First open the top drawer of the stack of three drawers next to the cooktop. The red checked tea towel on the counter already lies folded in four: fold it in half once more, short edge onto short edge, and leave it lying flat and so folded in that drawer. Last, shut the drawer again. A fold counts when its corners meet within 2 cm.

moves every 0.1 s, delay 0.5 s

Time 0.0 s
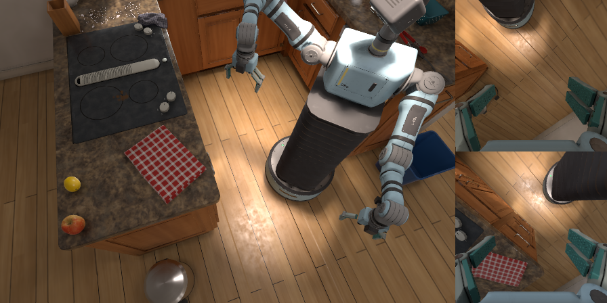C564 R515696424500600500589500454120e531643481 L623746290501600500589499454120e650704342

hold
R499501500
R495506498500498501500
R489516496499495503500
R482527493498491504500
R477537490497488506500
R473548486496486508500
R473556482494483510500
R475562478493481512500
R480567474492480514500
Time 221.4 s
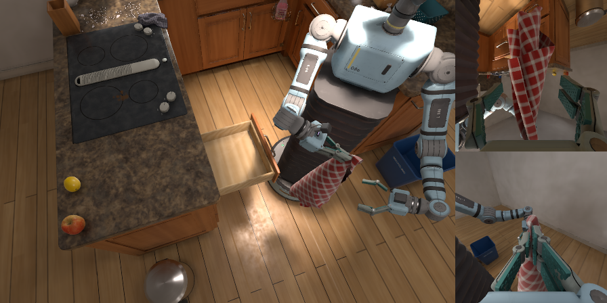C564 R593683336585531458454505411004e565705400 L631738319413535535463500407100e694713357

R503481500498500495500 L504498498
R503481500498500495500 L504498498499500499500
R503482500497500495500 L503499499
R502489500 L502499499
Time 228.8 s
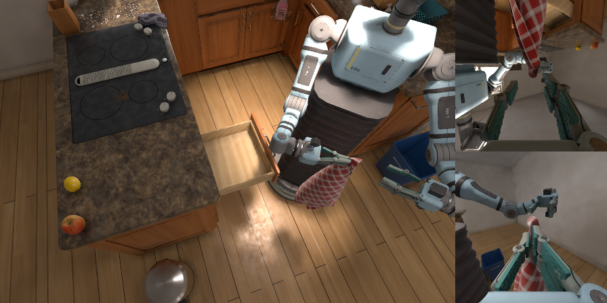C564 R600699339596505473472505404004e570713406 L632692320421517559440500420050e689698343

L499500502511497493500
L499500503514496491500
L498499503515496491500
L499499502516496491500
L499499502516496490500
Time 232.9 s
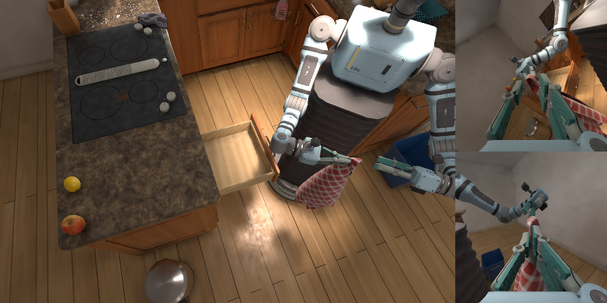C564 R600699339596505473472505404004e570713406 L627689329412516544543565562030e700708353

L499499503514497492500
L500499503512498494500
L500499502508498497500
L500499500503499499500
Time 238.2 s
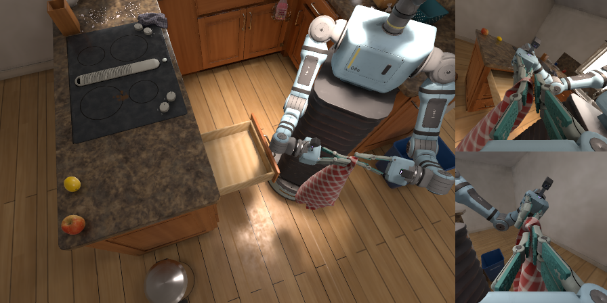C564 R600699339596505472472505404004e570713406 L611693336411517543527444578012e686715358

hold
hold
hold
hold
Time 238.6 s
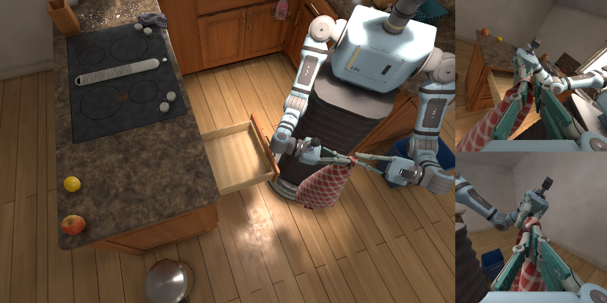C564 R600699339596505472472505404004e570713406 L611693336411517543527444578012e686715358

hold
hold
hold
hold
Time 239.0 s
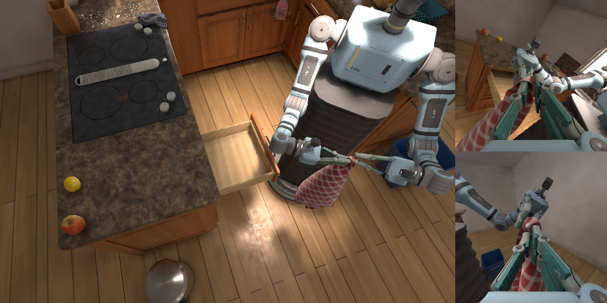C564 R600699339596505472472505404004e570713406 L611693336411517543527444578012e687715358

hold
hold
hold
hold
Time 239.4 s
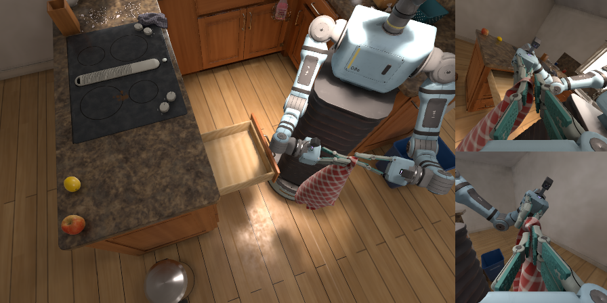C564 R600699339596505472472505404004e570713406 L611693336411517543527444578012e687715358

hold
hold
hold
hold
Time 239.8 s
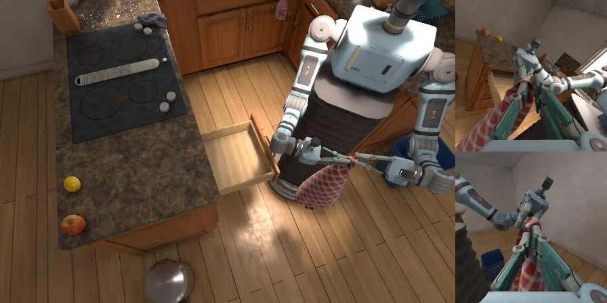C564 R600699339596505472472505404004e570713406 L611693336411517543527444578012e687715358

hold
hold
hold
hold
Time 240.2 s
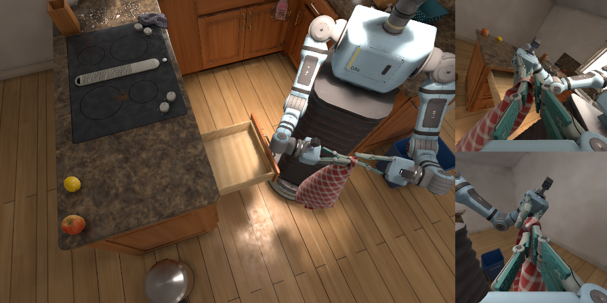C564 R600699339596505472472505404004e570713406 L611693336411517543527444578012e687715358

hold
hold
hold
hold
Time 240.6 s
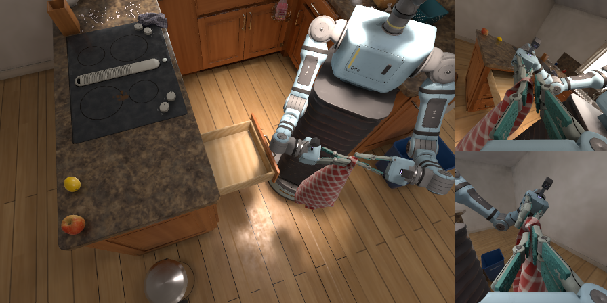C564 R600699339596505472472505404004e570713406 L611693336411517543527444578012e687715358

hold
hold
hold
hold
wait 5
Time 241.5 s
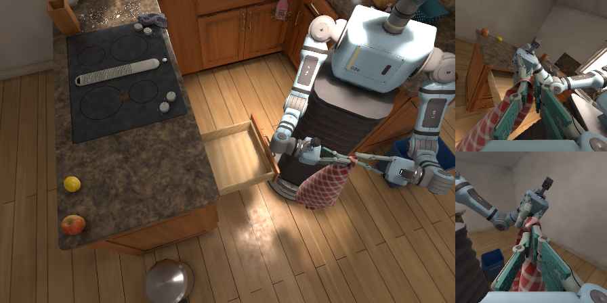C564 R600699339596505472472505404004e570713406 L611693336411517543527444578012e687715358

hold
L499500501
L498500502
L497500503
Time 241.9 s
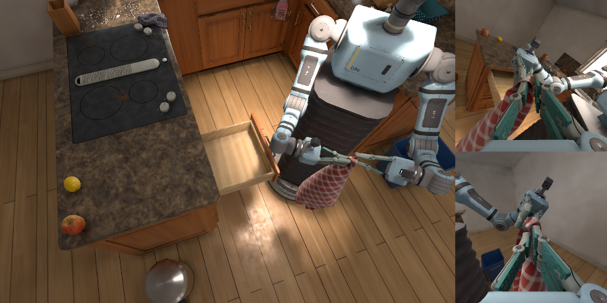C564 R600699339596505472472505404004e570713406 L611693336411517543527444578012e687715358

L497500503
hold
hold
hold
L499500500500500500494
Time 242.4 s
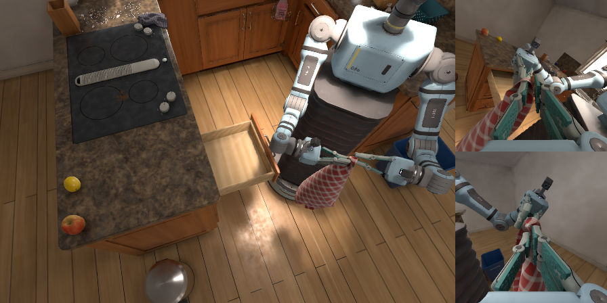C564 R600699339596505472472505404004e570713406 L611693336411517543527444578012e686715358

L499500500500500500494
L499500501500500500495
hold
hold
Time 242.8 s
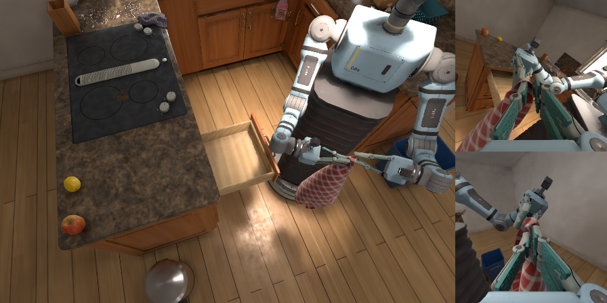C564 R600699339596505473472505404004e570713406 L610693337411517543527444578012e686715358

hold
hold
hold
hold
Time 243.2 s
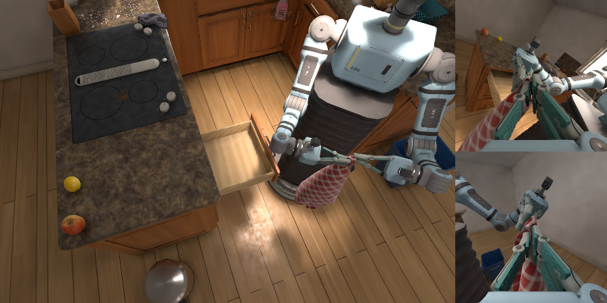C564 R600699339596505473472505404004e570713406 L610693337411517543527444578002e685715358

hold
hold
hold
hold
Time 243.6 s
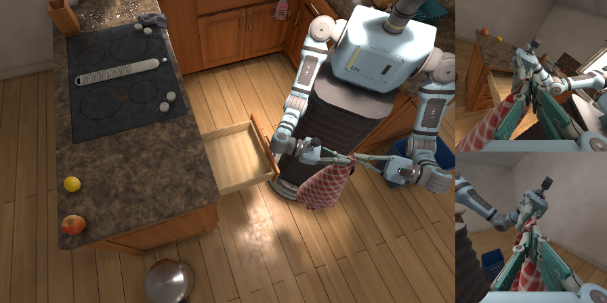C564 R600699339596505473472505404004e570713406 L610693337411517543527444578002e686715358

hold
hold
hold
hold
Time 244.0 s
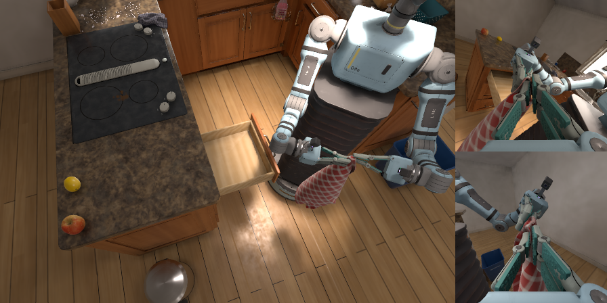C564 R600699339596505473472505404004e570713406 L610693337411517543527444578002e686715358

hold
hold
hold
hold
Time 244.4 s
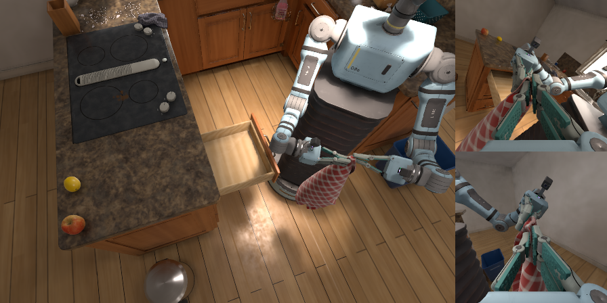C564 R600699339596505473472505404004e570713406 L610693337411517543527444578002e686715358

hold
hold
hold
hold
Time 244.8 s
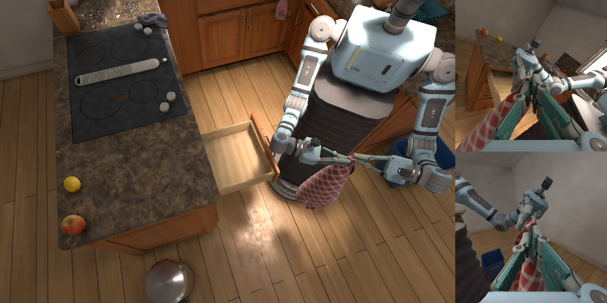C564 R600699339596505473472505404004e570713406 L610693337411517543527444578002e686715358

hold
hold
hold
hold
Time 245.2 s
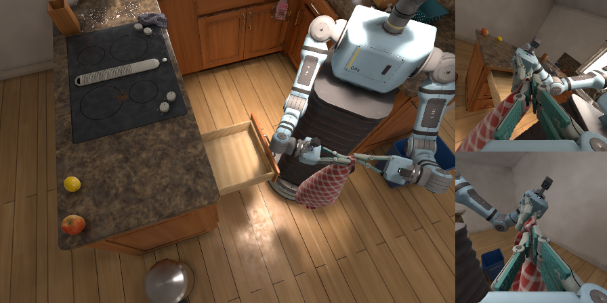C564 R600699339596505473472505404004e570713406 L610693337411517543527444578002e686715358

hold
hold
hold
hold
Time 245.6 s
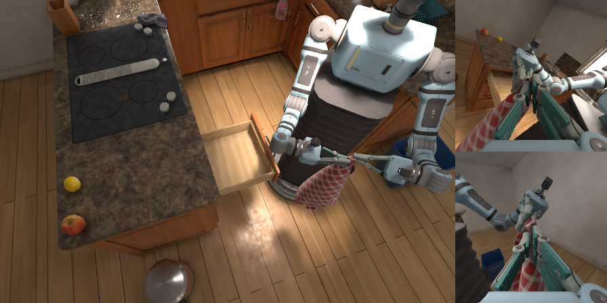C564 R600699339596505473472505404004e570713406 L610693337411517543527444578002e686715358

hold
hold
hold
hold
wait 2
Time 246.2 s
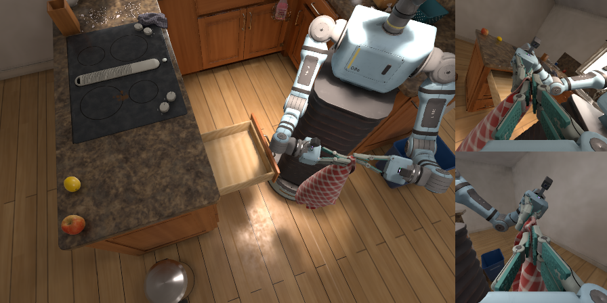C564 R600699339596505473472505404004e570713406 L610693337411517543527444578002e686715358

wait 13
L502499499
L504499498
L504499498
L504499498
hold
hold
hold
hold
hold
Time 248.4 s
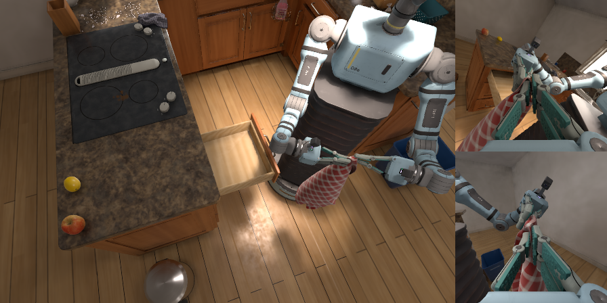C564 R600699339596505473472505404004e570713406 L611693336411517542527444578002e687715358

hold
hold
hold
hold
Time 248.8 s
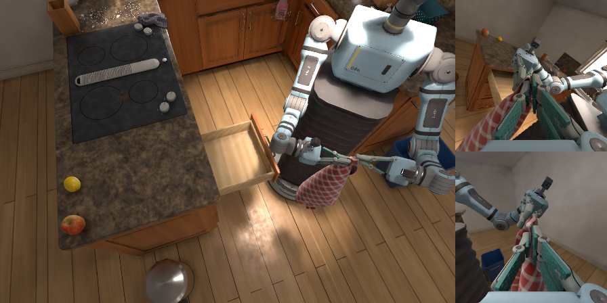C564 R600699339596505473472505404004e570713406 L611693336411517543527444578002e687714357

hold
hold
hold
hold
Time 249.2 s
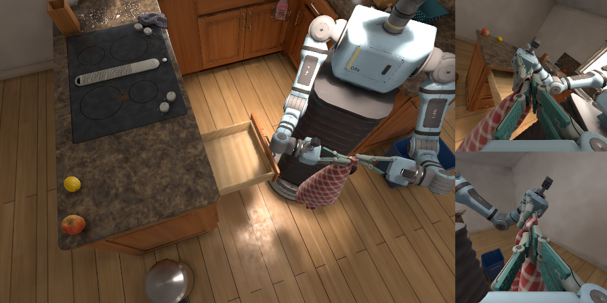C564 R600699339596505473472505404004e570713406 L611693336411517543527444578002e687714357

hold
hold
hold
L501500500
L502499500
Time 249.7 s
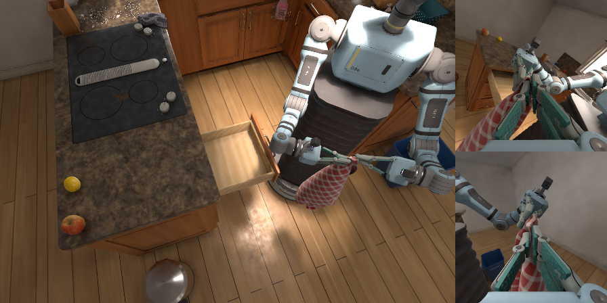C564 R600699339596505473472505404004e570713406 L611693336411517543527444578002e687714357

L503499499
L504499498
L503499499
L503499499
hold
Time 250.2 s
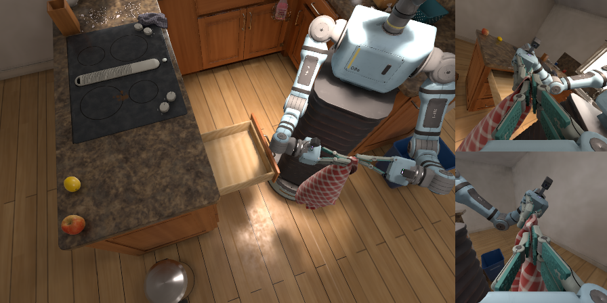C564 R600699339596505473472505404004e570713406 L612693336411517543527444578002e687714357

hold
hold
hold
hold
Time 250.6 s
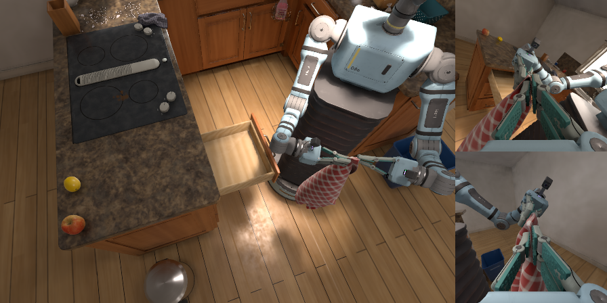C564 R600699339596505473472505404004e570713406 L613693335411517542527444578002e689714357

hold
hold
L499500501
L498500501
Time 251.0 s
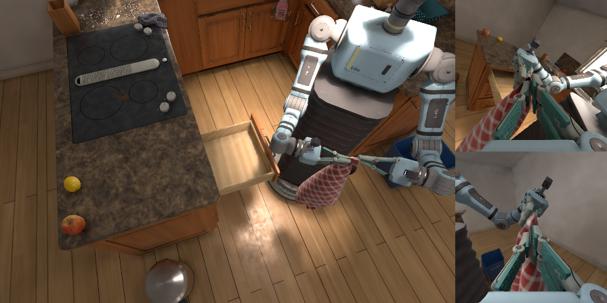C564 R600699339596505473472505404004e570713406 L613693335411517543527444578002e689714357

L497500502
L497500502
L497500502
L497500502
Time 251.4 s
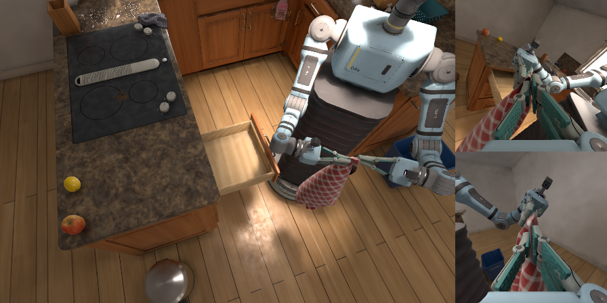C564 R600699339596505473472505404004e570713406 L613693335411517543527444578002e689714357

L498500502
hold
hold
hold
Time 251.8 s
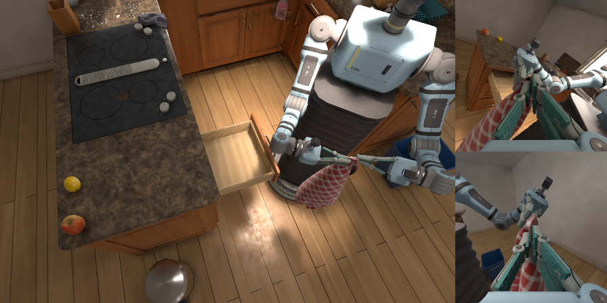C564 R600699339596505473472505404004e570713406 L612693336411517543527444578002e688714357

L500500500500500500507
hold
hold
hold
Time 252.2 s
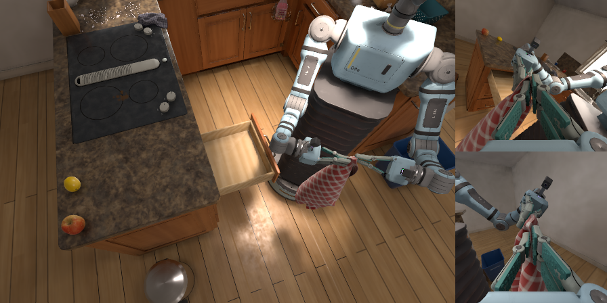C564 R600699339596505473472505404004e570713406 L611693336411517543527444578002e687715358

hold
hold
hold
L499499501
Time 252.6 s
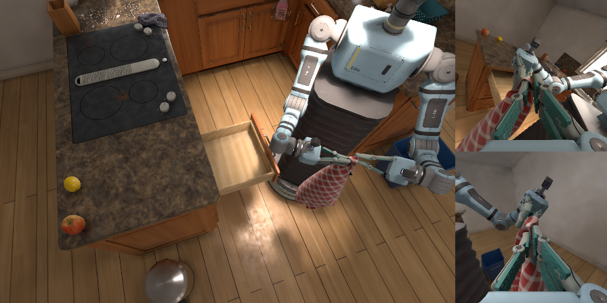C564 R600699339596505473472505404004e570713406 L611693336411517543527444578009e687715357

L497498501
L496498500
L496498500
L497498501
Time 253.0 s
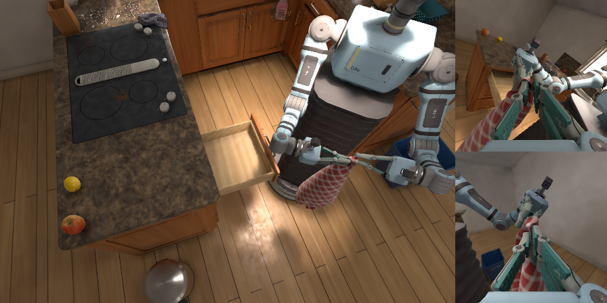C564 R600699339596505473472505404004e570713406 L611693336411517543527444578009e687715357

L497498501
hold
hold
hold
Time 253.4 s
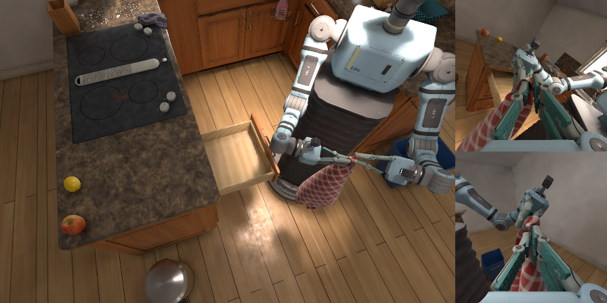C564 R600699339596505473472505404004e570713406 L610692336411517543527444578009e686715357

hold
hold
L499500500500500500491
hold
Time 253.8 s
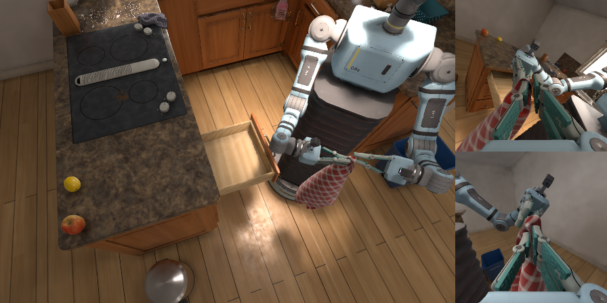C564 R600699339596505473472505404004e570713406 L609692336411517543527444578008e685714357

hold
hold
hold
hold
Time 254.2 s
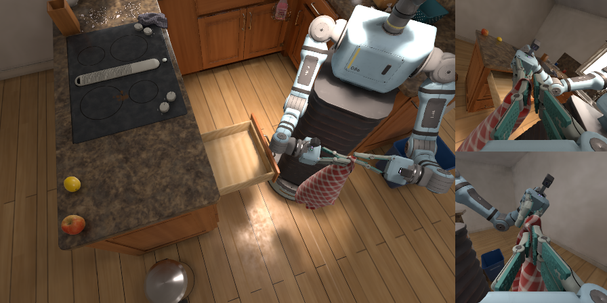C564 R600699339596505473472505404004e570713406 L609692336411517543527444578008e685714357

hold
hold
hold
hold
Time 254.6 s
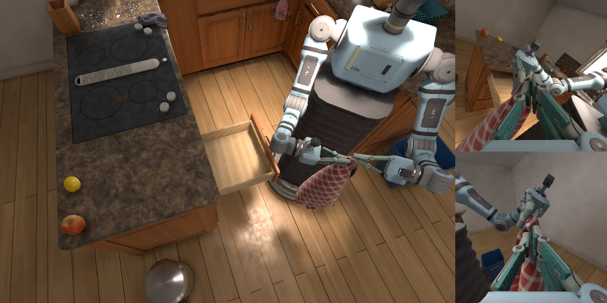C564 R600699339596505473472505404004e570713406 L609692336411517543527444578002e684714357

hold
hold
hold
hold
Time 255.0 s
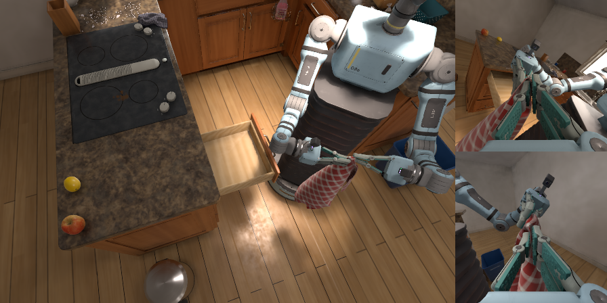C564 R600699339596505473472505404004e570713406 L609692336411517543527444578002e684714357

hold
hold
hold
hold
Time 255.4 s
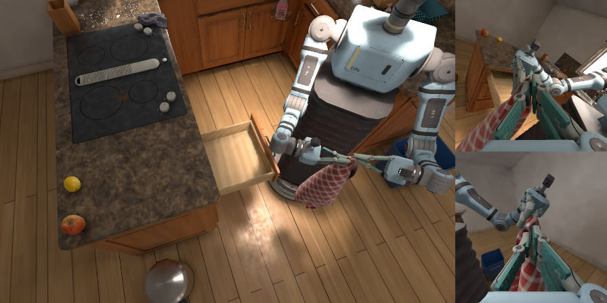C564 R600699339596505473472505404004e570713406 L609692336411517543527444578002e684714357

hold
hold
hold
hold
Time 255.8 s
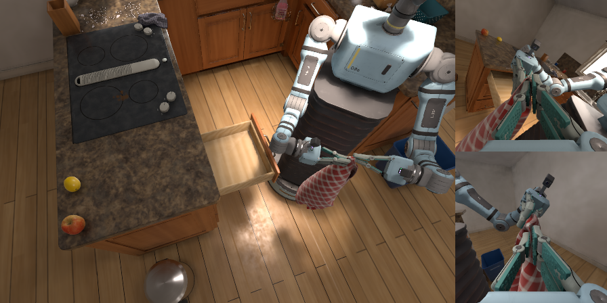C564 R600699339596505473472505404004e570713406 L609692336411517543527444578002e684714357

hold
hold
hold
hold
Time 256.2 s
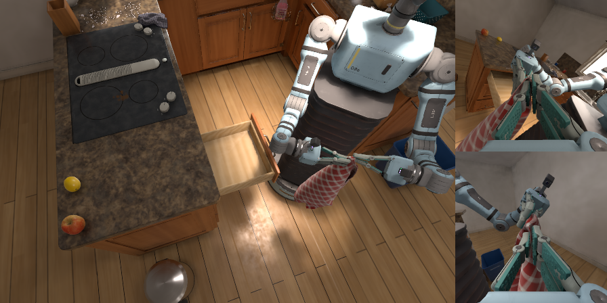C564 R600699339596505473472505404004e570713406 L609692336411517543527444578002e684714357

hold
hold
hold
hold
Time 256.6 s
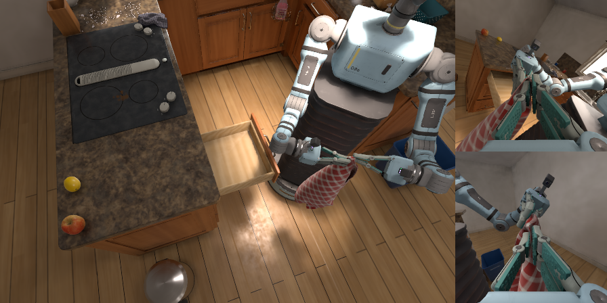C564 R600699339596505473472505404004e570713406 L609692336411517543527444578002e684714357

hold
hold
hold
hold
L500499500500500500515
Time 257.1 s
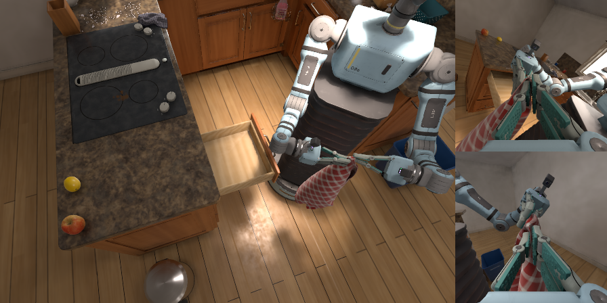C564 R600699339596505473472505404004e570713406 L609692336411517543527444578002e684714357

L500499500500500500512
hold
L500500500
hold
hold
